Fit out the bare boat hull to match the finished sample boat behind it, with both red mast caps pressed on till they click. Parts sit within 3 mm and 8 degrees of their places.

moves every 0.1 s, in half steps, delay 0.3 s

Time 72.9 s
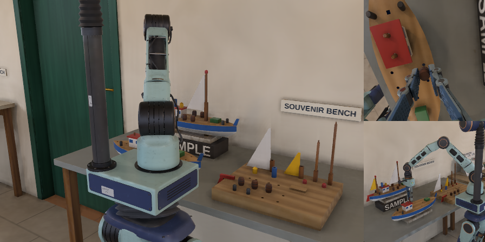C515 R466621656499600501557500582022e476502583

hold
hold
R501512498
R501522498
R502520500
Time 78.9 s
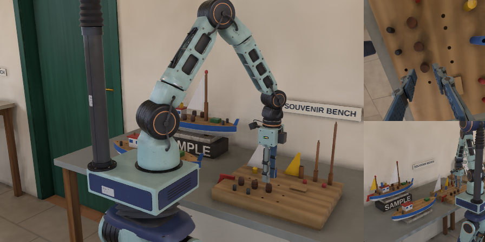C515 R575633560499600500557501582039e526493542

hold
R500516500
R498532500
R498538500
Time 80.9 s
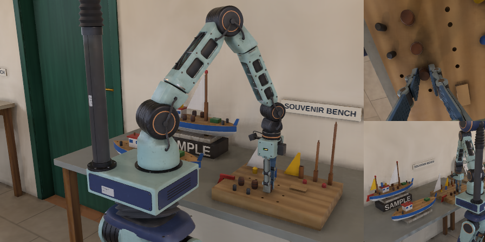C515 R575640560499600500557500582023e530497544

R446446524
R424456534
R410466543
R407474548
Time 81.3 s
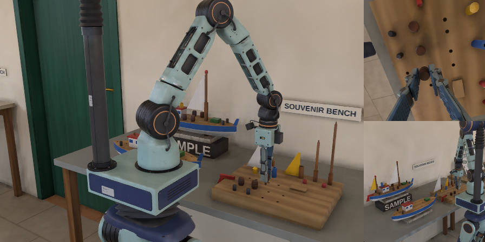C515 R569629563500600500557500582023e519489542

R407482550
R408488552
R406490554
R409490556
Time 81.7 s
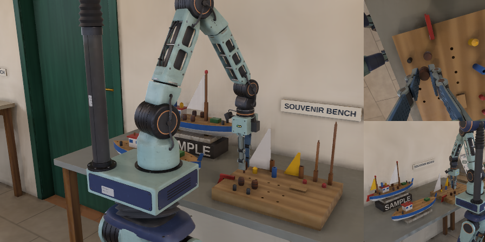C515 R549623573500600500558500582023e505484541

R407488558
R407490558
R409492558
R412494559
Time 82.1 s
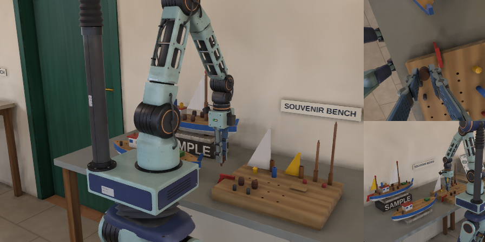C515 R529620585500600500557500582023e496481542

R412494559
R410494562
R410494562
R411494564
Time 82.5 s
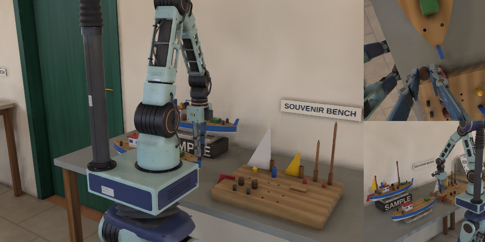C515 R509619598500600500557500582023e490481545

R410494562e473510534
R413494563
R412498561
R412500561
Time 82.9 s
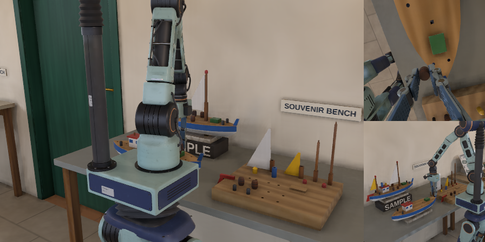C515 R490617612500600500558500582023e486483552

R412502559
R412502559
R416504558
R424508552
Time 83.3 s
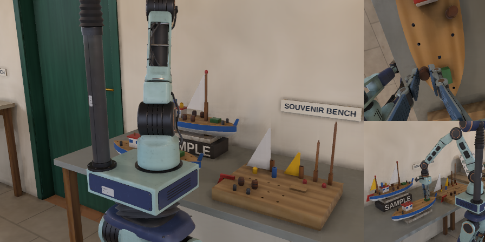C515 R471617625500600499557501582023e480487561

R447514536
R470520520
R488514509
R497508503
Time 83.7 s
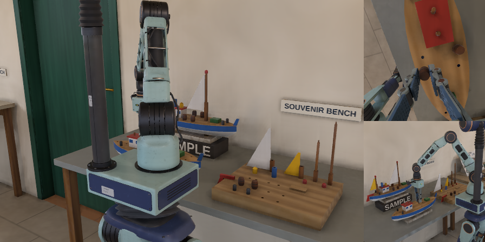C515 R455619635500600499557501582023e474493571

R500502500
hold
hold
R502512500
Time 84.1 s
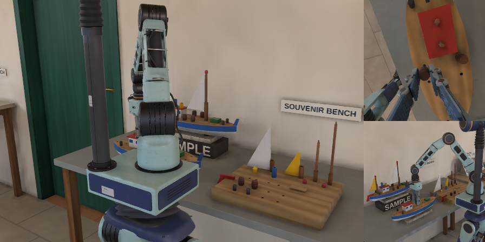C515 R453621637499600500557500582023e473494573

R502522500
R500522502
R500514500
R500508500
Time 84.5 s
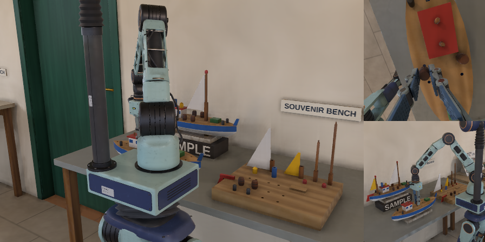C515 R453624637499600500557500582023e473495574

R500508500
R500510500
R500510500
R500506500
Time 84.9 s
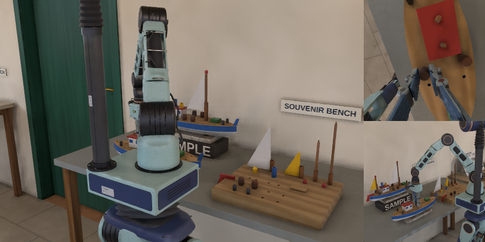C515 R453626637499600500557500582023e473496575

hold
hold
R500510500
R500518500
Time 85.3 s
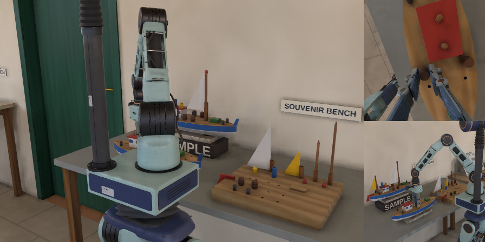C515 R453628637499600500557500582023e473497576

R500514500
hold
hold
R500502500500500500515
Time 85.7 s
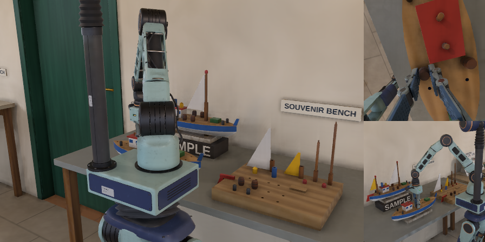C515 R453630637499600500557500582022e473498577

hold
hold
hold
hold
hold
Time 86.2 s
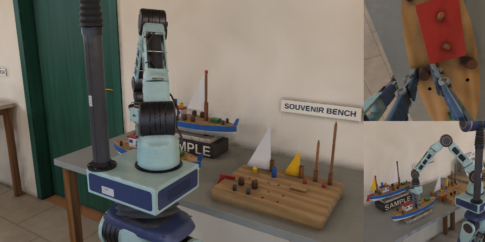C515 R453630637499600500557500582038e473498577

R500482500
R502464500
R509458494
R521466484
R543478466
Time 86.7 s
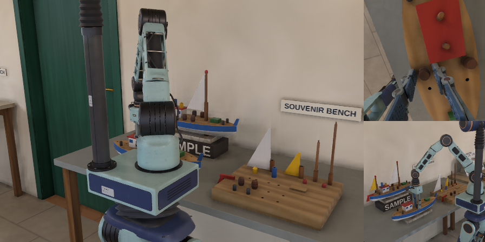C515 R453627637499600500557500582038e473496575

R564488451
R576496442
R583500436
R584502433
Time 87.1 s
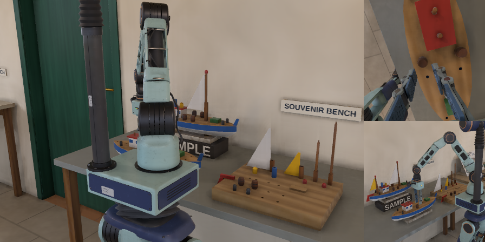C515 R460621631499600500557500582038e478491567

R586502433500500500504
R585504435
R587506435
R585506435498500499497
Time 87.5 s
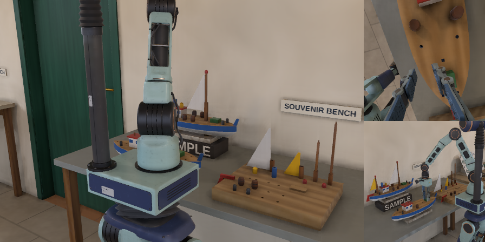C515 R478621617499600501557500582038e484485557

R587508435
R587508437
R587508437
R588508439
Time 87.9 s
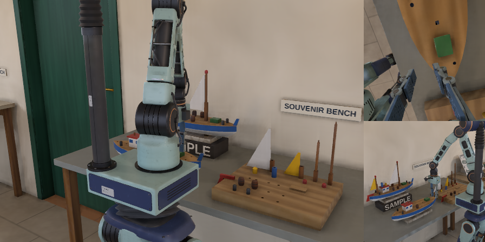C515 R496622603498600501557500582039e490483549

R588508441
R593508442
R595510443e530504497
R594512447
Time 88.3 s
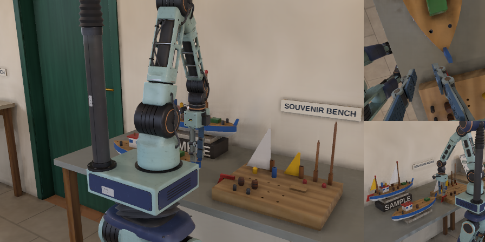C515 R515624590498600501557500582039e495482544

R594512449
R597512453
R598512457
R595514466
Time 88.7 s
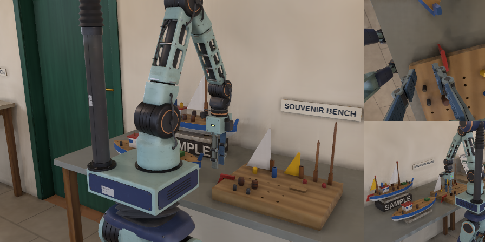C515 R536626578498600501557501582039e504484543

R587518476
R563522486
R534524496
R515516500
